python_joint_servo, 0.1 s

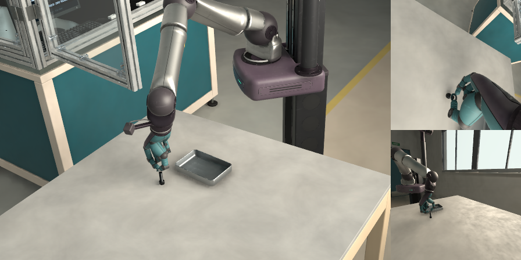R joints -26 62 43 69 127 -75 -42, 463 420 44, -18 33 -92, 42 -82 -38, 6, tips 19 31 107, 19 60 108, 6 45 63, -10 43 56, -22 42 51. Torso joints 655. Camera 477 1683 954, -8 -85 -53, -99 14 -8
arm.servo_j([-0.454, 1.088, 0.758, 1.207, 2.214, -1.307, -0.736])
arm.gripper.move(0.006)
arm.move_thumb(0.019, 0.031, 0.107)
arm.move_index(0.019, 0.060, 0.108)
arm.move_middle(0.006, 0.045, 0.063)
arm.move_ring(-0.010, 0.043, 0.056)
arm.move_little(-0.022, 0.042, 0.051)
torso.move(0.655)

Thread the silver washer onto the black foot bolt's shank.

arm.servo_j([-0.446, 1.102, 0.760, 1.206, 2.216, -1.299, -0.745])
arm.gripper.move(0.000)
arm.move_thumb(0.021, 0.041, 0.103)
arm.move_index(0.020, 0.050, 0.102)
arm.move_ring(-0.011, 0.044, 0.055)
arm.move_little(-0.021, 0.041, 0.052)
